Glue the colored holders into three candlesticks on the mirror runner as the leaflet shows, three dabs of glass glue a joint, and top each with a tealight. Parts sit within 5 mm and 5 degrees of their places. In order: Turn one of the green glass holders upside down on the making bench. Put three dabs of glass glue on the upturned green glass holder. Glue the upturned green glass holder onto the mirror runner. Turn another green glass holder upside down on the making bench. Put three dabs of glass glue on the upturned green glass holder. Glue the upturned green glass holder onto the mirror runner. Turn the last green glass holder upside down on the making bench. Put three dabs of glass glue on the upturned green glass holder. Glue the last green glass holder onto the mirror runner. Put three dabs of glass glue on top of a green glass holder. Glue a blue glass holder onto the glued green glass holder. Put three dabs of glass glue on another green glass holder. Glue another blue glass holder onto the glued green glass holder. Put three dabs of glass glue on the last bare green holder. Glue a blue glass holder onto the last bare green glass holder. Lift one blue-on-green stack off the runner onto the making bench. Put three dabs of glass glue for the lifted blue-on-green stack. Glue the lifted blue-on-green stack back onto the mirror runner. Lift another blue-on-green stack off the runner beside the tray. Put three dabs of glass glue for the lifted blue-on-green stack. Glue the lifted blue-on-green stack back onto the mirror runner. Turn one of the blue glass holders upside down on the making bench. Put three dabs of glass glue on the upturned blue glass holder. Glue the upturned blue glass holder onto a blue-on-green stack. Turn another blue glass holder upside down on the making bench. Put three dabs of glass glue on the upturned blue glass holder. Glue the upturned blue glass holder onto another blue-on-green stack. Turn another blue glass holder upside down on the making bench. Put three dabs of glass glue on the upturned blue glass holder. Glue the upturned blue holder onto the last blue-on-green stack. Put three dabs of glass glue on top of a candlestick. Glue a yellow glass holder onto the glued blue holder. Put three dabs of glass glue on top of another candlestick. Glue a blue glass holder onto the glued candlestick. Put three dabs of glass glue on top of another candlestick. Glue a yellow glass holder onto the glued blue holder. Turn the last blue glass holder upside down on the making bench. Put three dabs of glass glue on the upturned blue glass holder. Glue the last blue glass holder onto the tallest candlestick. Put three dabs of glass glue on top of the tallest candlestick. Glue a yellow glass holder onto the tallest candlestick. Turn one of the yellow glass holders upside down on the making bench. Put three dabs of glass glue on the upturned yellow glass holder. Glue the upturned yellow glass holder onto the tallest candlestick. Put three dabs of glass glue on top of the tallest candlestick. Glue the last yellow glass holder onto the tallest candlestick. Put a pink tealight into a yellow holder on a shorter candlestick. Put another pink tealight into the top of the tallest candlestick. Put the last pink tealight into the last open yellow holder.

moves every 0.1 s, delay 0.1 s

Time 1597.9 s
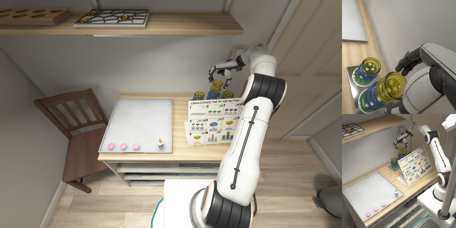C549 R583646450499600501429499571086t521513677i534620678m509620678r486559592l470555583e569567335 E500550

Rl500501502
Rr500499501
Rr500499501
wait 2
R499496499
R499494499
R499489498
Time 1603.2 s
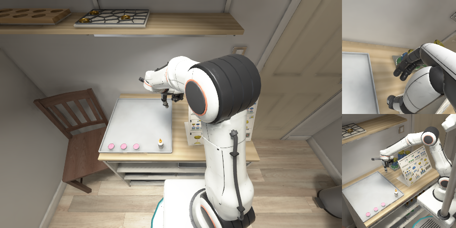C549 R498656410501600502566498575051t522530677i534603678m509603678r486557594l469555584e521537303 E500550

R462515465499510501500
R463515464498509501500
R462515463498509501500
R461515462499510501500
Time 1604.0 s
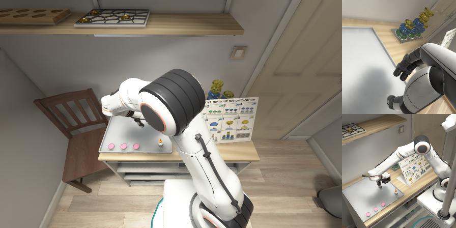C549 R464668379502600502585497553051t522530677i534603678m509603678r486557594l469555584e500544302 E500550

R473515464498507502500
R475516465498507502500
R480516470499506501500
R484516476499505501500
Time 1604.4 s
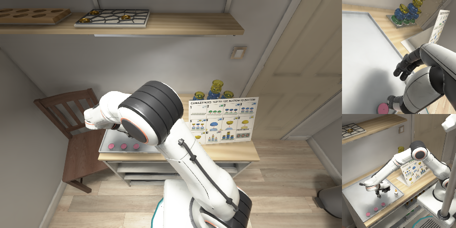C549 R451675364502600502591498542051t522530677i534603678m509603678r486557594l469555584e491549299 E500550

R490518484498503501500
R495520491
R499520496
R500517499
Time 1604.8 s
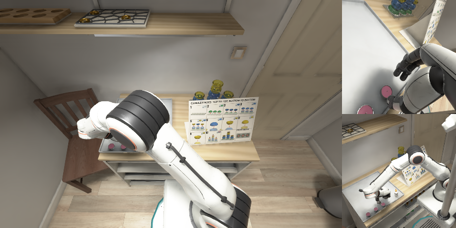C549 R445683356502600501593498538051t522530677i534603678m509603678r486557594l469555584e485554299 E500550

R501512500
R501507500500500501500
R501503500
hold
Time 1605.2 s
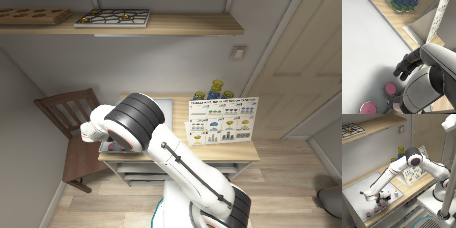C549 R445689356501600501593499538051t522530677i534603678m509603678r486557594l469555584e483557300 E500550

hold
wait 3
R502499500
hold
hold
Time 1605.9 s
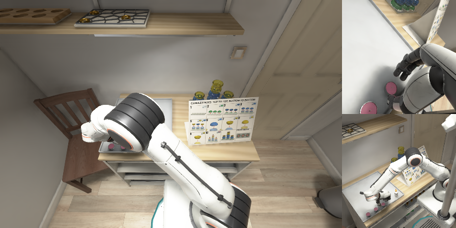C549 R445690356501600501593499538051t522530677i534603678m509603678r486557594l469555584e483557301 E500550

R502503499500501500500
R502506499
R502509499
R502510499
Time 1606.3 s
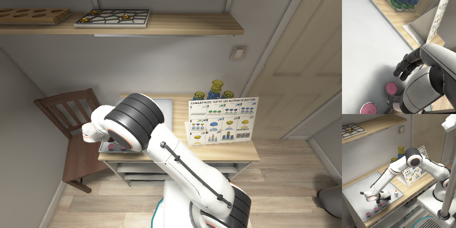C549 R446691356501600501593499537051t522530677i534603678m509603678r486557594l469555584e482558301 E500550

R502510500
R501508500
R501505500
R500502500
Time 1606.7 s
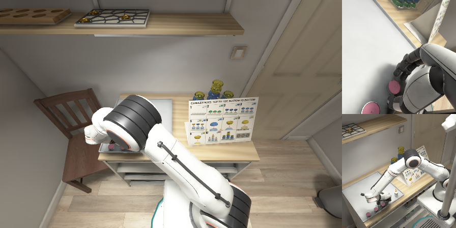C549 R446696356501600500593499537051t522530677i534603678m509603678r486557594l469555584e480560302 E500550

hold
R501500499
hold
hold
Rt500503500i500498500m500497500
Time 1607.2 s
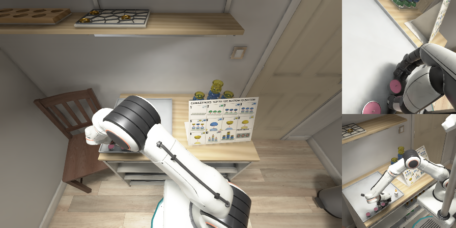C549 R446697356501600501593499537051t522530677i534603678m509603678r486557594l469555584e480560302 E500550

Rt500505500i500495500m500495500
Rm500495500
Rt500504500i500495500m500495500
Rt500504500i500495500m500495500
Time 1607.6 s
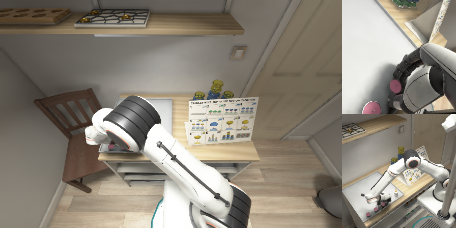C549 R446697356501600501593499537042t522535677i534598678m509598678r486557594l469555584e480560302 E500550

Rt500504500i500495500m500495500
Rt500504500i500495500m500495500
Rt499504500i500495500m500495500
Rt500499500i500501500m500495500
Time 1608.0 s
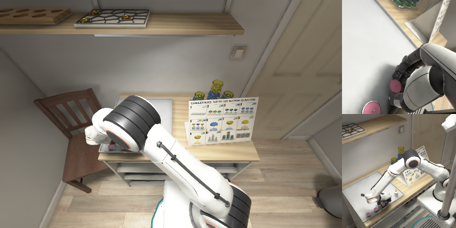C549 R446697356501600501593499537032t522538677i534592678m509591678r486557594l469555584e480560302 E500550

Rt500502499i500499499m500499499
Rt501507498i499497499m500499499r500500497l501500498
Rt500506499i500497500m500500499r500500496l501501496
Ri500498500r500500496
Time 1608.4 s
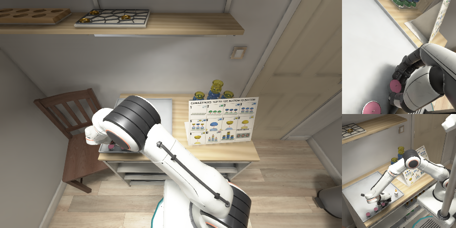C549 R446697356501600501593499537031t522539676i534592678m509591678r486557592l470556583e480560302 E500550

Rr500501496l500501497
Rr500501497l500501497
Rt501504499r500501497
hold
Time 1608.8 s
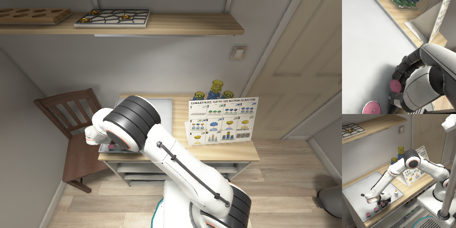C549 R446697356501600501593499537031t521539677i534592678m509591678r486558587l470557579e480560302 E500550

Ri499497499m500498499r500501498l501500499
hold
Rl500500499
R501499500
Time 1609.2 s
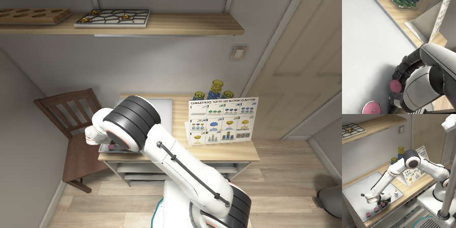C549 R446697356501600501593499537031t522539676i534592678m509591677r486559585l470557577e480560302 E500550

R501498500t501505499r500501499l500500499
R501497500
R501494499r499500499
R501491499
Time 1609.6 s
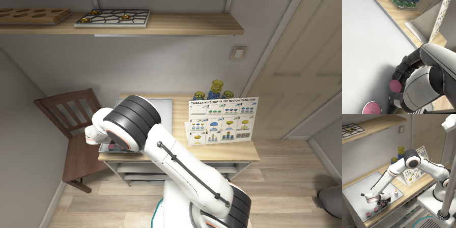C549 R446696356501600500593499537031t522539676i534592678m509591677r486559585l469557577e480560302 E500550

R501487499r500500499
R502484500l501501499
R502481502t500506499r500501499
R504480505500499500500
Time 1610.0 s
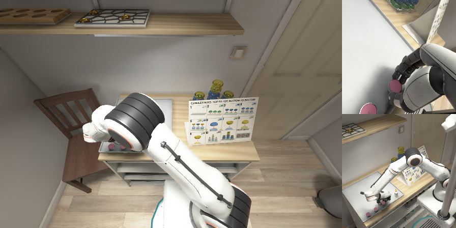C549 R446690356501600501593499537031t522539676i534592678m509591677r486559584l470558576e483557301 E500550

R509478512500497500500
R516475521500495500500
R521472530500494500500
R524470535500493500500
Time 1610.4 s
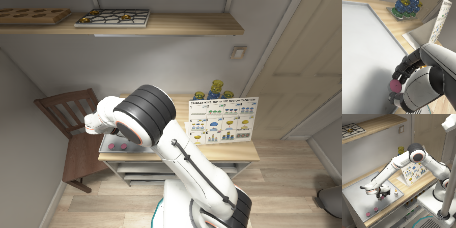C549 R451680363500600500591500542031t521539676i534592678m509591677r486560583l470558575e489552301 E500550

R526469537500492500500
R528470537501492499500
R530473536501492499500
R532475537501492499500
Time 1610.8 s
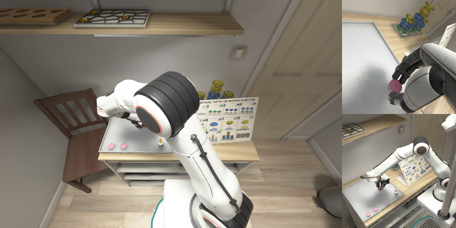C549 R462667379500600500585500553031t521539676i534592678m509591677r486560583l470558575e499545302 E500550

R535479537501492500500
R536484535501491500500
R538486533501491500500
R540485533501491499500
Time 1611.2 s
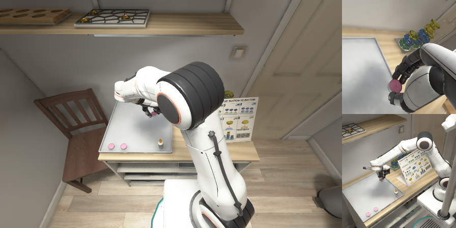C549 R477659395500600499577500564031t521539676i534592678m509591677r486560583l470558575e509541303 E500550

R540484533502491499500
R539485533502491500500
R539486532501491500500
R541487532501491500500
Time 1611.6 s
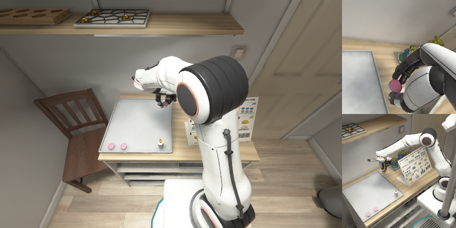C549 R494653410500600499567500574031t521539676i534592678m509591677r486560583l470558575e518538304 E500550

R543487526502492500500
R544487520502492500500
R546488514502492500500
R548490510501493500500
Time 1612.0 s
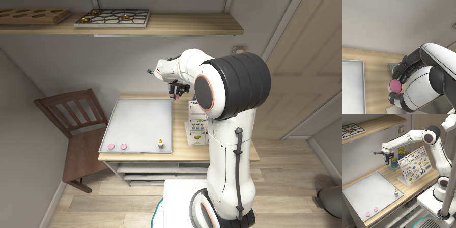C549 R512648421500600500557500582031t521539676i534592678m509591677r486560583l470558575e526536305 E500550

R550490510501493500500
R549490511501493500500
R548489509501493500500
R546489506501493500500
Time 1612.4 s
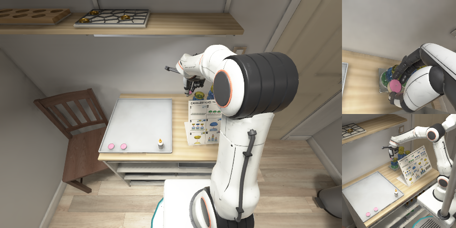C549 R533644426500600500547500588031t521539676i534592678m509591677r486560583l470558575e534535303 E500550

R546490503501492500500
R546492501501492500500
R546492499501493499500
R545491497501493499500
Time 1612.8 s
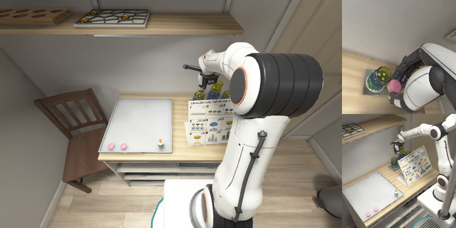C549 R553641428500600500536500593031t521539676i534592678m509591677r486560583l470558575e541534301 E500550

R545492497501493500500
R544495498501493500500
R542498500500494500500
R541499502500494500500
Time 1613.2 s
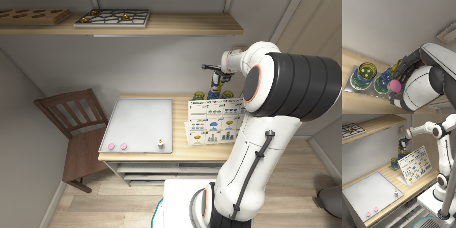C549 R572638428500600501526500597031t521539676i534592678m509591677r486560583l470558575e547534301 E500550

R541500504501495499500t502505499i500496499m500499500r500500499
R539502505501496499500
R536505507500497500500
R533507510
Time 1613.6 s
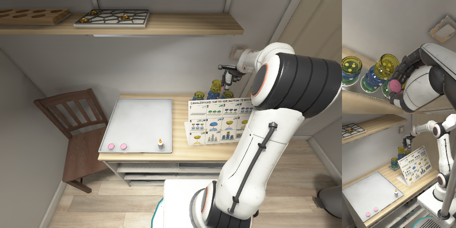C549 R590639430500600501518500598031t522539676i534592678m509591678r486560583l470558575e553537305 E500550

R531509513
R530509515501500499500
R525511515
R522512515
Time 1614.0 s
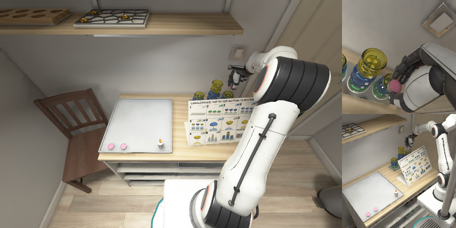C549 R603643436499600500517500599031t522539676i534592678m509591678r486560583l470558575e561543314 E500550

R516515516
R510517516
R504518515
R502519515
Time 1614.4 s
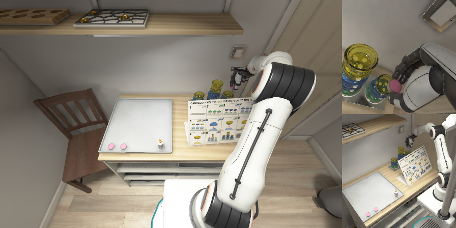C549 R610651443499600500517500598031t522539676i534592678m509591678r486560583l470558575e566551321 E500550

R501519514
R501518512
R500517509
R499516505
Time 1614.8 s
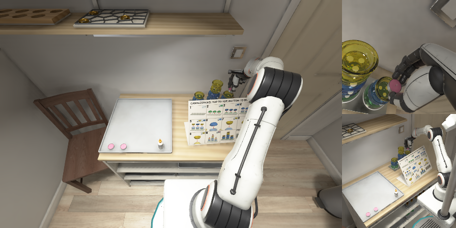C549 R611659450500600500517500598031t522539676i534592678m509591678r486560583l470558575e568558328 E500550

R499513502t500505499i499496499
R499510500
R499506499
R499503499
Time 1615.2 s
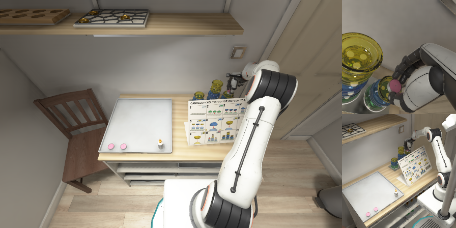C549 R611665451500600500517500598031t522539676i534592678m509591678r486560583l470558575e569561330 E500550

R499501499
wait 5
R499499499
hold
hold
R499498499
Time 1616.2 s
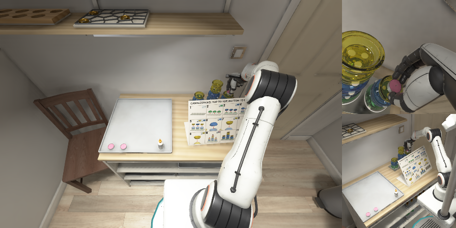C549 R610666451500600501518499598031t522539676i534592678m509591678r486560583l470558575e569561331 E500550

hold
R499499498
R500502498
R500503499
R500503499
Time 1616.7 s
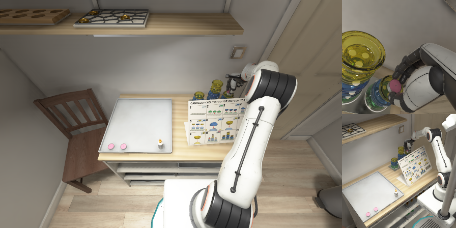C549 R610666451500600501518499598031t522539676i534592678m509591678r486560583l470558575e569561331 E500550

R500501499
R500501498
hold
hold
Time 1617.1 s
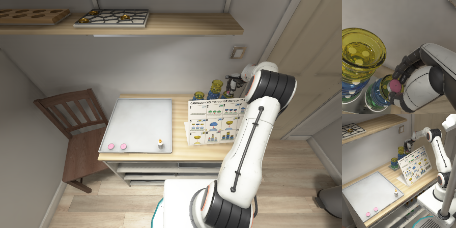C549 R610668451500600501518499598031t522539676i534592678m509591678r486560583l470558575e569562331 E500550

hold
Rt500503500i500498500
Rt500501500i500499500m500499500
Rt500499500i500501500m500501500
Rt500498500i500502500m500502500
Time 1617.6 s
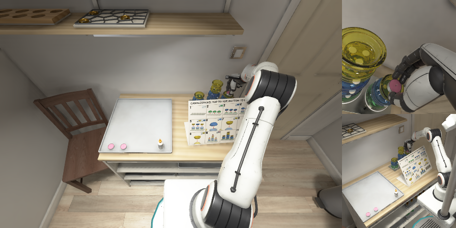C549 R611668450500600501518499598031t522539677i534592678m509591678r486560583l470558575e569562331 E500550

Rt500498500i500503500m500503500
Rt500497500i500503500m500503500
Rt500494500i500505500m500507500r500499503l500499502
Rt500496500r500498507l500498506
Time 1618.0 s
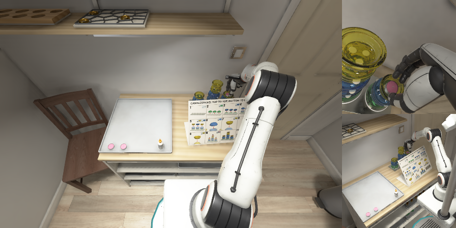C549 R610668450500600501518499598037t522536677i534595678m509594678r486560583l470558575e569562331 E500550

Rt500498500i499503500
Rr500499506l501499506
Rl500500502
Rr500500503l500500502
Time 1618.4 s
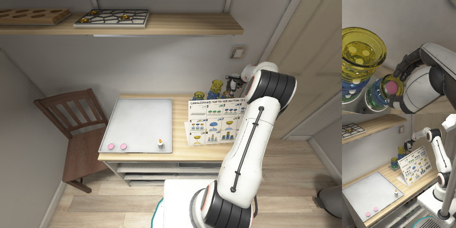C549 R610668450500600501518499598046t522532677i533600678m509600678r486558590l470556582e569562331 E500550

Rr500500502l500499502
hold
hold
R499497499
R499494499
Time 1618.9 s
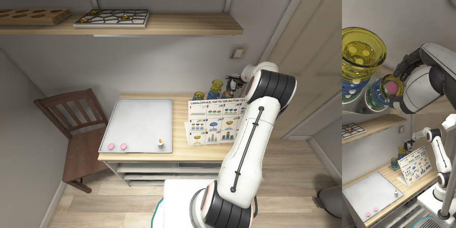C549 R610668450500600501518499598046t522532677i533600678m509600678r486557594l470555585e569562331 E500550

R500490499
R500487499
R500485499
R499485500
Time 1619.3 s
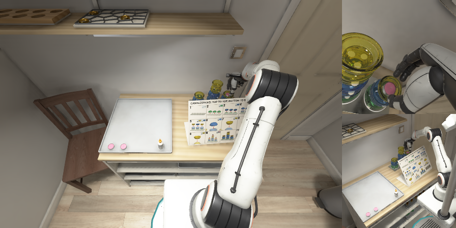C549 R611664450500600501518499598046t522532677i533600678m509600678r486557594l470555585e569560330 E500550

R499490500
R499495499
hold
R500498499
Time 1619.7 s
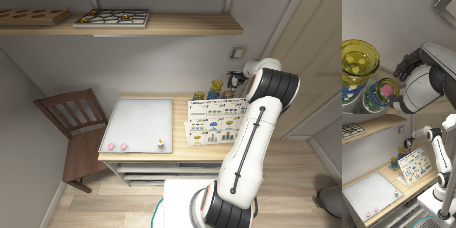C549 R610660451500600501518499598046t522532677i533600678m509600678r486557594l470555585e568559329 E500550

hold
hold
R499496496t500498500i500503500m500503500
R498491493
R498484489
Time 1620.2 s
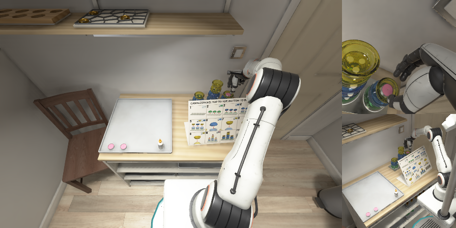C549 R610660450500600501518499598048t521532677i533601678m509601678r486557594l470555585e568559329 E500550

R497478486
R495475482
R492474480
R486475478
